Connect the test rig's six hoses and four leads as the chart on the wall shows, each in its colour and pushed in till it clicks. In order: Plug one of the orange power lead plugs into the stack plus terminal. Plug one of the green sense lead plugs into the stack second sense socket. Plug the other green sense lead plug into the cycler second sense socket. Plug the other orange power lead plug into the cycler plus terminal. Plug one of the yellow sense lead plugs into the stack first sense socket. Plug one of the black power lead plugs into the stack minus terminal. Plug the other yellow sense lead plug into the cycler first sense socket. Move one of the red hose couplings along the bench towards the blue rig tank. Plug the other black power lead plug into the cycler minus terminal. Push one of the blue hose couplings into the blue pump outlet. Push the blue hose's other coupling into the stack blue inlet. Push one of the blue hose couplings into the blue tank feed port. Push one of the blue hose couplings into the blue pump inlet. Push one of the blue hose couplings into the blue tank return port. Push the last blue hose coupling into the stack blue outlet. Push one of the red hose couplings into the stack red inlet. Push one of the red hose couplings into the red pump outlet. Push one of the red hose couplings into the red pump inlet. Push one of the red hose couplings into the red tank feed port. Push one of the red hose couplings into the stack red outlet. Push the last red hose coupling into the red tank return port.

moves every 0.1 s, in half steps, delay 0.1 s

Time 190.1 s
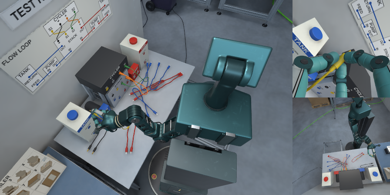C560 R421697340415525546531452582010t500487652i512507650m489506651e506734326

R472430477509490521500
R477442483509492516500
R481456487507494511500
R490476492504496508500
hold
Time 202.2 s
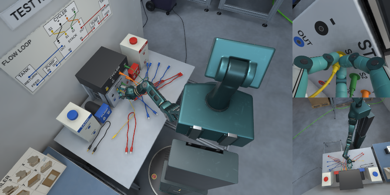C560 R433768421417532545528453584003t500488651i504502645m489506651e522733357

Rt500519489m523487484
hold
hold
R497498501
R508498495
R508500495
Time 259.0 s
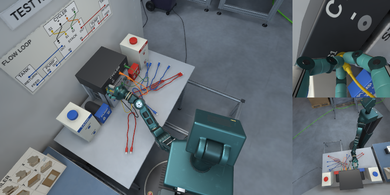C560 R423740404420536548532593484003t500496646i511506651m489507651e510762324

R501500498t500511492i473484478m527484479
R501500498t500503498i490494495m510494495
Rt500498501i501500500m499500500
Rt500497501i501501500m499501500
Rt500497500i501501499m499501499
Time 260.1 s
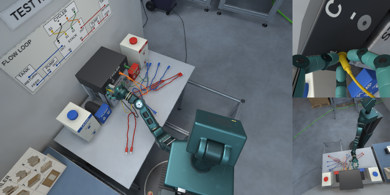C560 R423740404420536548532593484022t500485649i518511652m482511651e510762324

R515486493t500493503m500500501
R532476484t500493503
R543466476t500497501
R549462471
R546466474t500501500
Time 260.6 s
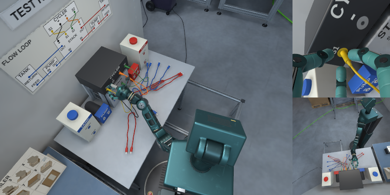C560 R428736401420536548532593484028t500477653i519511652m481511653e513763322

R535474481
R517486489
R505496498
hold
hold
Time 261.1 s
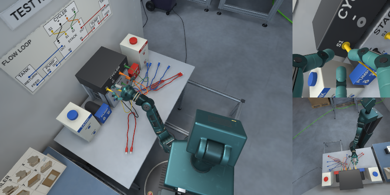C560 R436730397420536548532593484028t500478653i519511652m481511653e515765321

hold
R500494500e501490498
R500482500e501480496
R500470500e501468498
R500460500e500462500
R500450500e497456501
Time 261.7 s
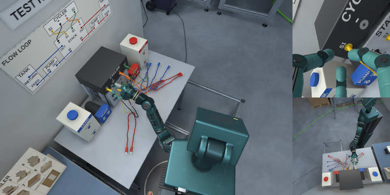C560 R436727397420536548532593484028t500478653i519511652m481511653e516761321

R500444500e497454503
R500450500e499456502
R501458498e500458500
R501460498e501458498
R500456500e500458500
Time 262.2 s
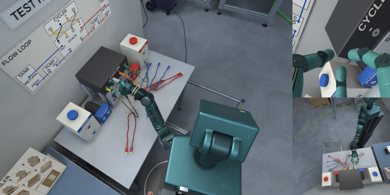C560 R436714397420536548532593484028t500478653i519511652m481511653e515749321

R500458500e500458500
R500460500e501458498
R500460500e501458498
R500458500e500458500
R500458500e500460500
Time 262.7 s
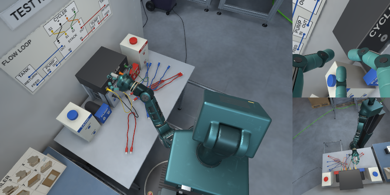C560 R436703397420536548532593484028t500478653i519511652m481511653e515738321

R500458500e500458500
R500458500e501458498
R500458500e501456498
R500458500e501456498
R500464500e501458496
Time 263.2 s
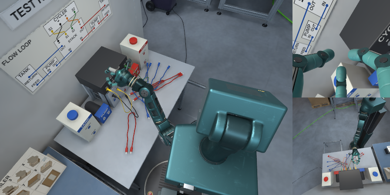C560 R436692397420536548532593484028t500478653i519511652m481511653e515727321

R500474500e504468495
Re501484496
R500496500
hold
hold
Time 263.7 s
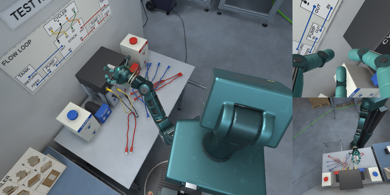C560 R436687397420536548532593483028t500478653i519511652m481511653e516720320

hold
B498500500
B488500500
B472500500
B458500500
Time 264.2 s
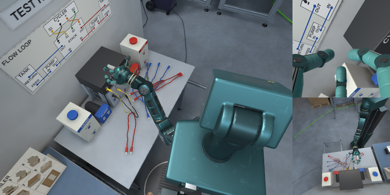C560 R435687395420536548532593483028t500478653i519511652m481511653e515720319

B452500500
B455500500
B466500500
B482500500
hold
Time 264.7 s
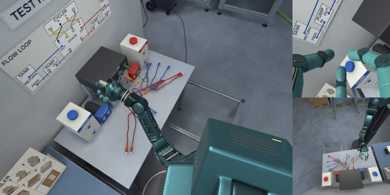C560 R429685371420536548532593484028t500478653i519511652m481511653e510720298

hold
hold
hold
hold
hold
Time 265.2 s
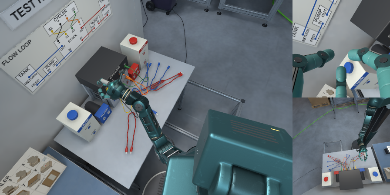C560 R430686374420536548532593483028t500478653i519511652m481511653e510720297

hold
hold
hold
hold
R502516490507502488500
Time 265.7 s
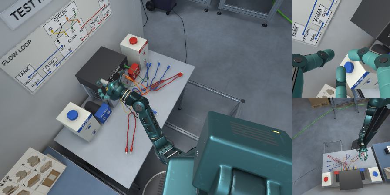C560 R430686374420536548532593483028t500478653i519511652m481511653e509720297

R504534484517502472500t500499500i501500501m499500500
R507554481524502458500
R510566480529504451500
R510572478532504448500
R508572478535502445500
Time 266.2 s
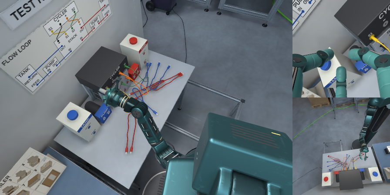C560 R432699370435549558560580499029t500477653i520511653m480511653e510722293

R507566475537498446500
R507564475537496446500
R509560476535492447500
R508558478535490447500
R508556478535486447500
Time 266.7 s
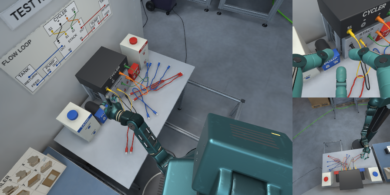C560 R435716364458553574589539523029t500477653i520511653m480511653e512726283

R507556475532484448500
R507556475532480448500
R507556475532478448500
R508554478531476450500
R508554478530472449500
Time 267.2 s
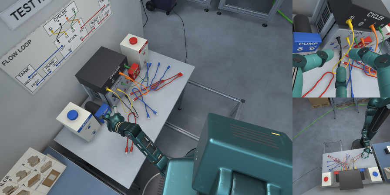C560 R437731358468545584589484542029t500477653i520511653m480511653e515728276

R510554478527470450500
R509554476525468450500
R509552476524466451500
R511552476522462453500
R512550479522460453500
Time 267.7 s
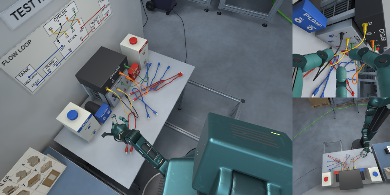C560 R439745352462539584557438554029t500477653i520511653m480511653e519729272

R512548479519460454500
R512548479517458455500
R512548479514456456500
R512548479512454455500
R512546479510454455500
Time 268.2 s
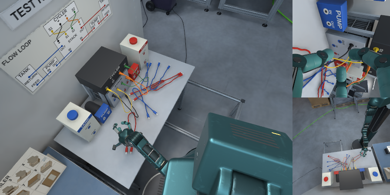C560 R442758346448544573504416554029t500477653i520511653m480511653e522730270

R512544479508452456500
R512542479505450459500
R514542480503450458500
R515542482500450460500
R513540481498450461500
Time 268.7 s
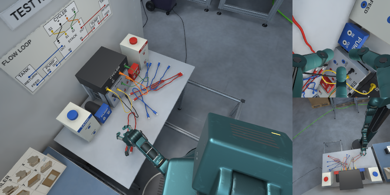C560 R446770339440562550450422538029t500477653i520511653m480511653e520729272

R513538481496450460500
R511536481494448459500
R511534481491448460500
R511532481487450461500
R511528481482450461500
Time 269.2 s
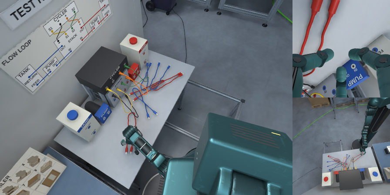C560 R449780333450584519415448509029t500477653i520511653m480511653e513727279

R511524483480452463500
R511520483480452463500
R511516483480454461500
R508512484482456463500
R507508486486466469500
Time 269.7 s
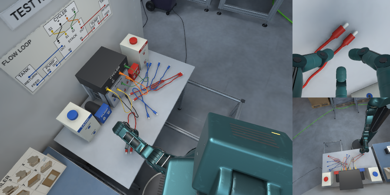C560 R453787328481597487406478475029t500477653i520511653m480511653e500720288

R504506489491476478500
R504502495496486488500
R501500498
R502500501501500498500
R500500500
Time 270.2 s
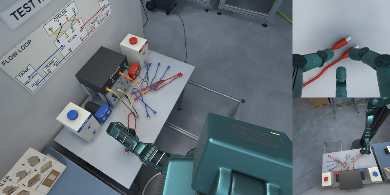C560 R455788326497598479408489461029t500477653i520511653m480511653e491715292

hold
hold
R500508500e502510501
R500522500e502522501
R502528501e502530501
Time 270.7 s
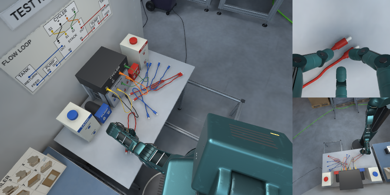C560 R455789326498598480408490462029t500477653i520511653m480511653e491715292

R500522500e502524501
hold
hold
R500498500
hold
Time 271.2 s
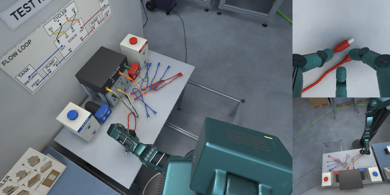C560 R455793326498598480408490462029t500477653i520511653m480511653e491720292

hold
R501516492
R501532481497498501500
R501540481
R500540487
R500536494
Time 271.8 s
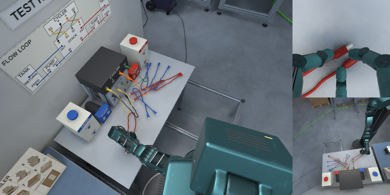C560 R455798323498598479409489461029t500477653i520511653m480511653e491720291

R500530496
R500516500
R502510501t500504500m503498500
R501508503500500500500t500506500i498499499m505497500
R500508504498500499500
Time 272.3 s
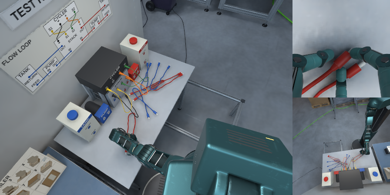C560 R455803322497598478409489461030t500478653i522513653m481511653e488718293

R500508506496500500500t500505500m505497500
R500508504t500502499i495497498m503498498
R501508503t500504497i490494496m506497496
Rt500504497i489494496m507496496
hold
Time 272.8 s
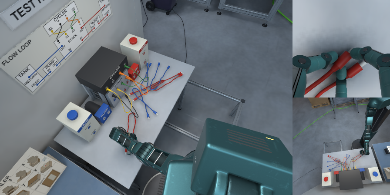C560 R455804323497597476409488461022t500484652i522513652m486508652e487716295

R500506500500502500500
R498502495500514500500
R493498489500528500500
R489492483498542499500
R487488478497550501500i497498499m504497498
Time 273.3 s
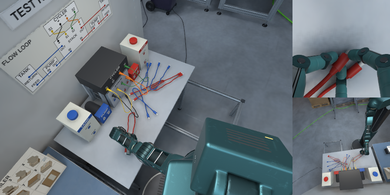C560 R454804321495597475405487470018t500485651i519511651m487508651e487716295

R486488475497554503500t500502499i498499499m503498498
R488490474495556502500t500503499
R488494476495556502500t500502499m503498498
R485498477494554504500t500503499i497498499m503497498
R488500476493554506500m502497498
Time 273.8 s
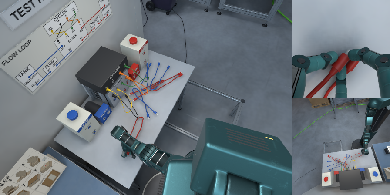C560 R450801315482596478403486519019t500485651i519511651m487508651e491719293

R488498476493554506500m502497498
R488500476495554507500m503497498
R488500476497554507500i498498499m502497499
R489504477495552513500i497498499m503496499
R493506478492546521500i498498499m502496499
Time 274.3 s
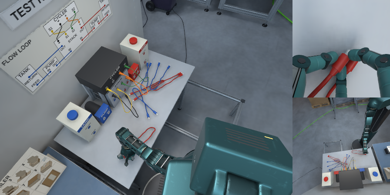C560 R446801309468594487424483563019t500485651i519511651m486508651e500726287

R499514487491528535500i497498499m503496498
R506516496491512548500t500503499m504495498
R510512502492504555500t500504498i496497498m504495497
R509508503493502553500t500503499i498499500m502496499
R507506503495500543500m502496498
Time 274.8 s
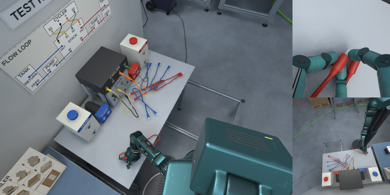C560 R445803307437577490449468580018t500485651i519511651m487508651e514732280

R504504501497500531500t500501500m502496499
R502504501498500516500t500502499m502496498
R500502500m502496498
R500502500500500500500i497498499m502495498
Rt500503499i496498498m503495498
